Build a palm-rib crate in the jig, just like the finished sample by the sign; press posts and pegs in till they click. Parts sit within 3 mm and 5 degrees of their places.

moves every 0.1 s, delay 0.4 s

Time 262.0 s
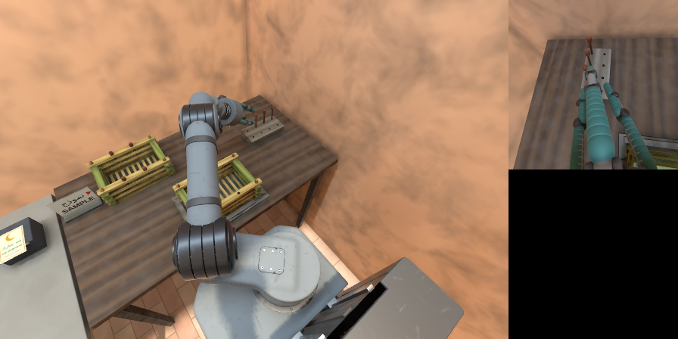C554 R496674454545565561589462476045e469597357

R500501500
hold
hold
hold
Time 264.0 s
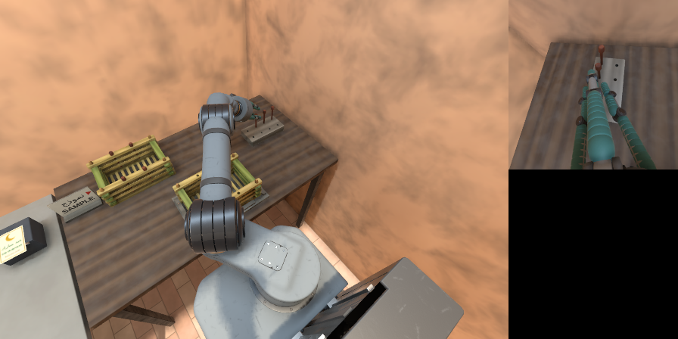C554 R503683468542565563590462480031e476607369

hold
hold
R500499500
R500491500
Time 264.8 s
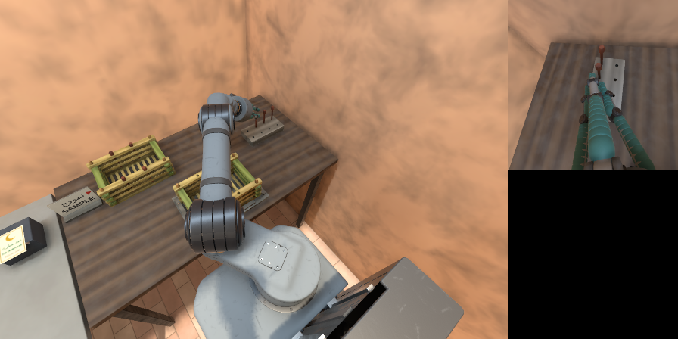C554 R503683468542565563590461480018e475607369

R495461468500509500500
R492475454499512500500
R491488446499515499500
R492496443499516499500
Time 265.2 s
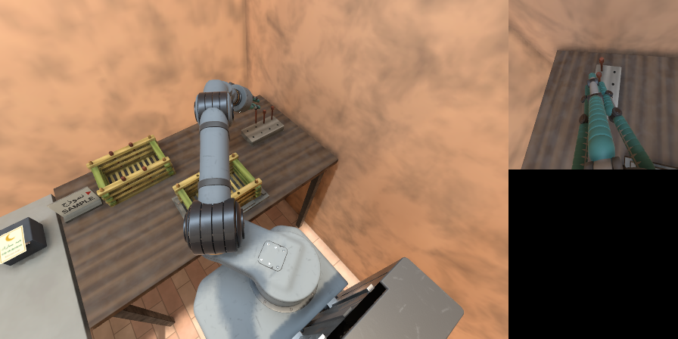C554 R503667467542565564590462480018e475596367

R492497442499516499500
R492496442499516499500
R492496441500517500500
R492497441500517500500
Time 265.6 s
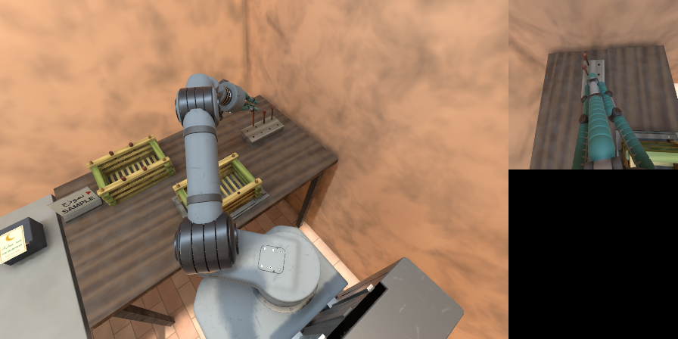C554 R499658447551565556586463465018e470585355

R492496442499516499500
R491496441499516499500
R491496441499516500500
R491496441499516500500
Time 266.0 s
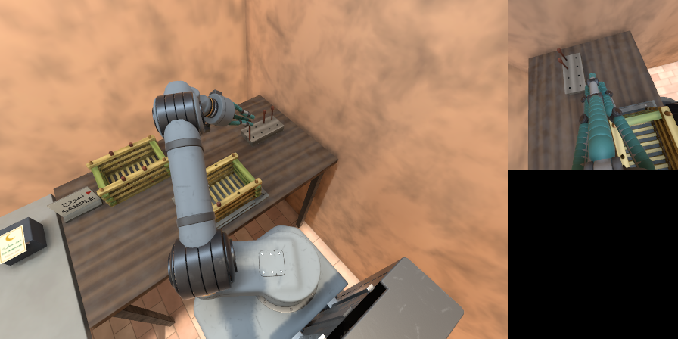C554 R496656423562565543576463446018e463579342

R491497441499517500500
R491497442499517499500
R490497442499516499500
R490496444499515499500
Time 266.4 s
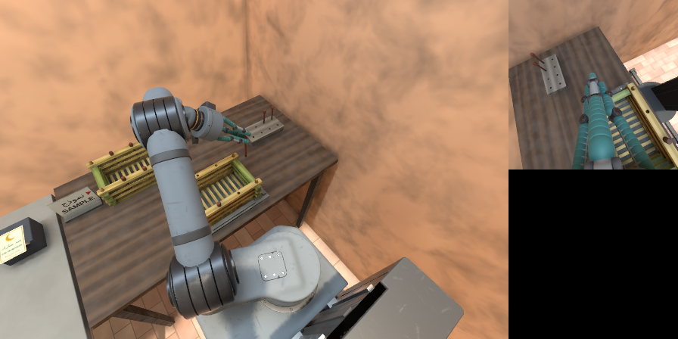C554 R492654398570566529563463432018e458574331

R492497448499514500500
R494502464499510500500
R497508480499506500500
R499507492
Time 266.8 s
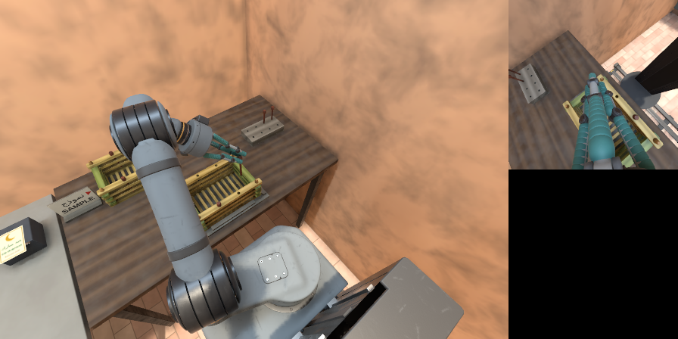C554 R488652374574566513546463420018e454570322

R500503498500501500500
hold
R500500500
hold
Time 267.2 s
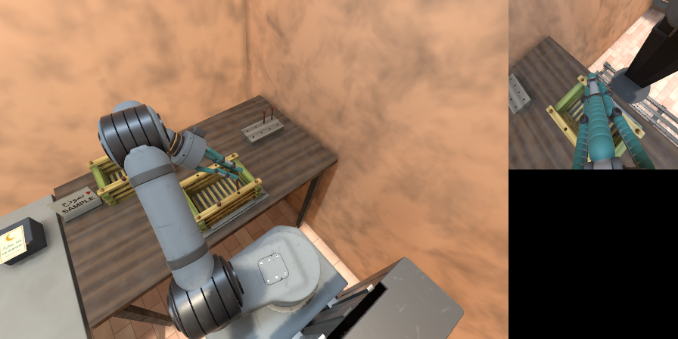C554 R486654360575566503536462415018e453569317

hold
hold
R500504501500500499500
R499508502499500499500
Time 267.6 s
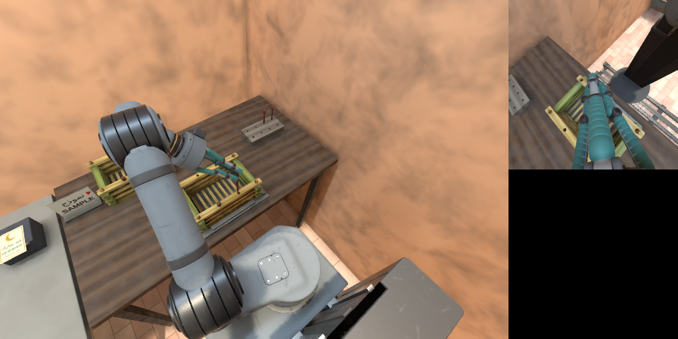C554 R486654360575566503536462415018e452569317

R499510502499500499500
R499511501
R500515500
R500519500
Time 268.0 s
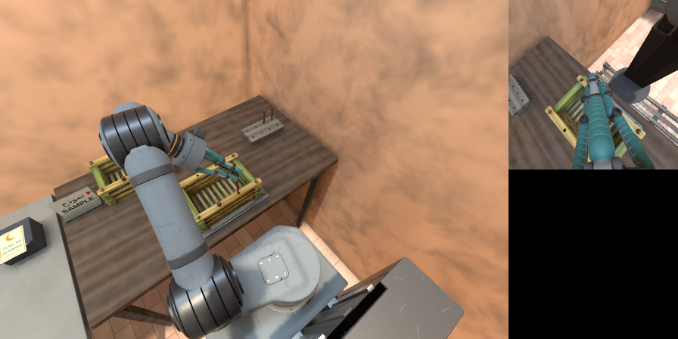C554 R486655361576565503535462415018e452570318

R500523500
R500525500
R500525500
R500525500
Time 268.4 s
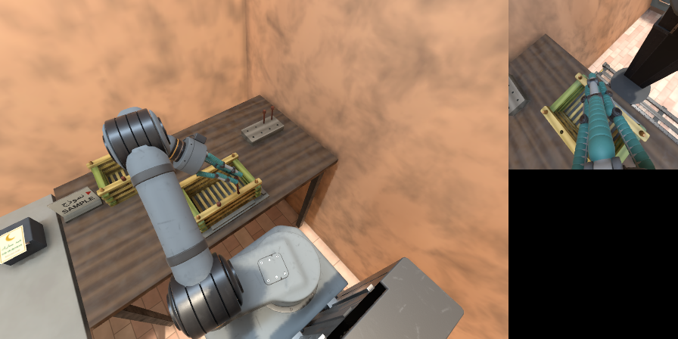C554 R486661361576564502535461415018e450574320

R500525500
R500524500
R500519500
R500515500
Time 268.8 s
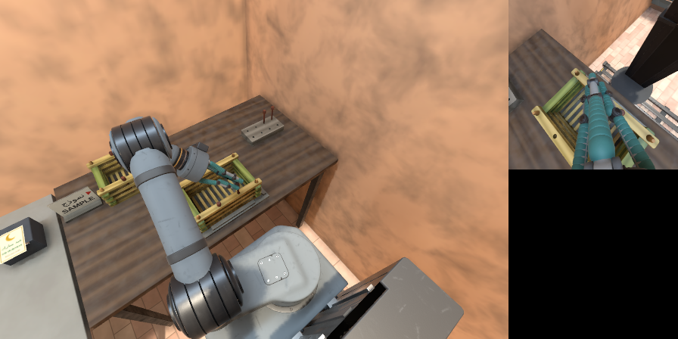C554 R486670361577564502535461415018e449580323

R500513500
R499511501
R499508501e501506499
hold
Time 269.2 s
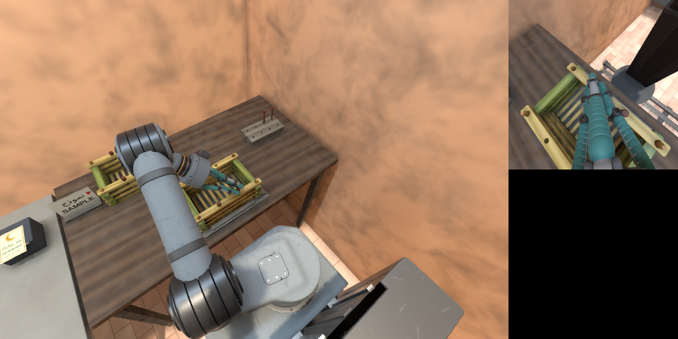C554 R486678361577564502535461415018e447586325

hold
hold
R499502500500500501527
R499500501
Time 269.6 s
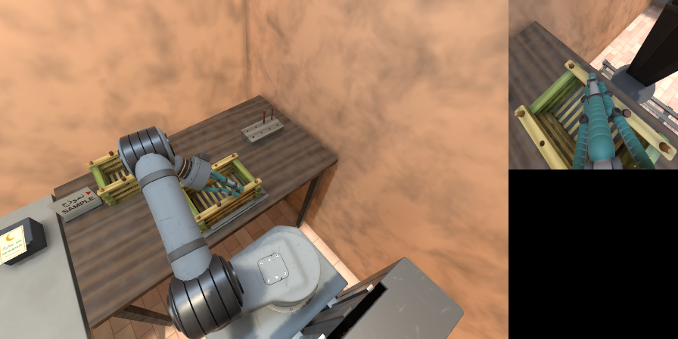C554 R486682361577564502535461415018e447589326

hold
R499499501
R499498500
R499497500
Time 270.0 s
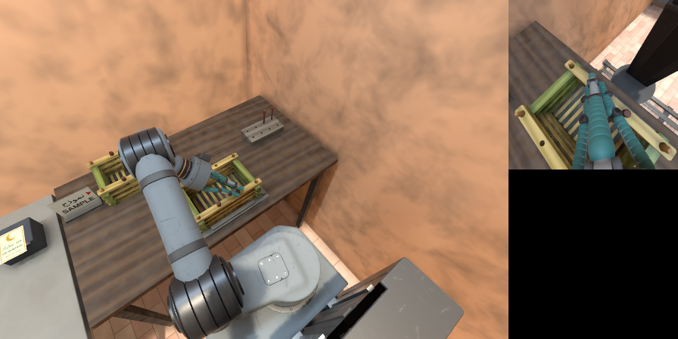C554 R486682361577564502535461415019e447590326

R500490499
R501481501500499500500
R503472512500497500500
R506469524500494500500
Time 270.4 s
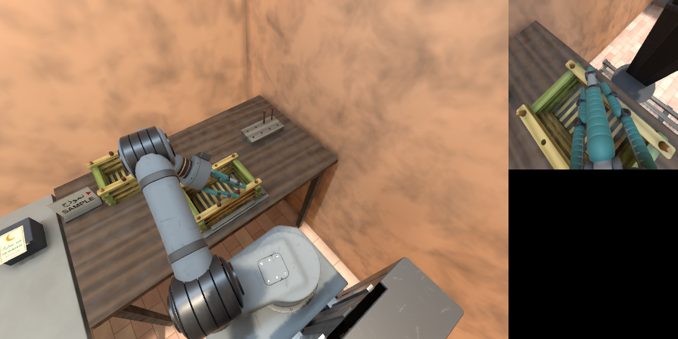C554 R486681361576565502535461415043e448589325

R509480540500490500500
R511495551500487500500
R512503557500486500500
R512504558500485500500
